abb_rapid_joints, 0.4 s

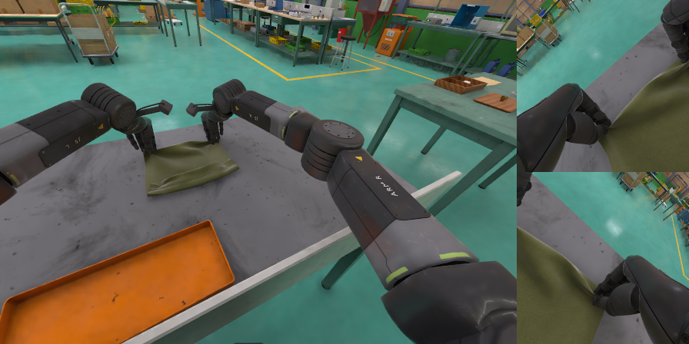R joints 97 17 -85 43 -102 54 -164, 756 -137 16, 1 4 -100, 97 23 2, 0, tips 15 37 126, 21 50 126, 4 49 126, -13 47 122, -27 49 109. L joints 101 10 -91 51 -111 59 -137, 734 51 36, 2 -5 -100, -100 7 -3, 0, tips 7 -40 124, 18 -48 124, 3 -54 127, -12 -47 122, -28 -48 109. Torso joints 190. Base. Camera 151 -35 428, 65 -32 -69, -39 -92 6
T_ROB_R: MoveAbsJ [96.8,16.5,-85.2,42.7,-102.2,54.0,-164.4], vmax, fine, tool0;
T_ROB_R: g_MoveTo 0.0;
T_ROB_R: Set_thumb [15.4,37.2,125.7];
T_ROB_R: Set_index [21.1,50.5,125.5];
T_ROB_R: Set_middle [4.0,48.6,125.8];
T_ROB_R: Set_ring [-12.6,46.7,121.6];
T_ROB_R: Set_little [-27.3,49.0,109.2];
T_ROB_L: MoveAbsJ [101.0,10.4,-91.3,50.5,-111.0,58.8,-136.9], vmax, fine, tool0;
T_ROB_L: g_MoveTo 0.0;
T_ROB_L: Set_thumb [7.2,-40.3,123.9];
T_ROB_L: Set_index [17.7,-47.6,124.4];
T_ROB_L: Set_middle [2.6,-53.7,127.3];
T_ROB_L: Set_ring [-12.4,-47.3,121.9];
T_ROB_L: Set_little [-27.7,-48.5,109.1];
Set_torso [190.4];
Set_base [0.0,0.0,0.0];

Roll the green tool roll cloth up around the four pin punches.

T_ROB_R: MoveAbsJ [98.1,18.3,-85.4,46.2,-102.8,55.6,-161.6], vmax, fine, tool0;
T_ROB_R: Set_thumb [18.1,69.8,111.7];
T_ROB_R: Set_index [19.4,37.2,119.6];
T_ROB_R: Set_middle [4.8,39.5,121.0];
T_ROB_R: Set_ring [-12.6,47.3,121.5];
T_ROB_R: Set_little [-27.1,49.7,109.2];
T_ROB_L: MoveAbsJ [101.1,10.6,-91.3,50.9,-111.1,58.9,-136.7], vmax, fine, tool0;
T_ROB_L: Set_thumb [17.6,-68.3,112.1];
T_ROB_L: Set_index [19.8,-34.5,118.6];
T_ROB_L: Set_middle [4.5,-42.0,121.1];
T_ROB_L: Set_ring [-12.4,-47.2,121.9];
T_ROB_L: Set_little [-27.6,-48.4,109.1];
Set_base [-0.2,0.1,0.0];
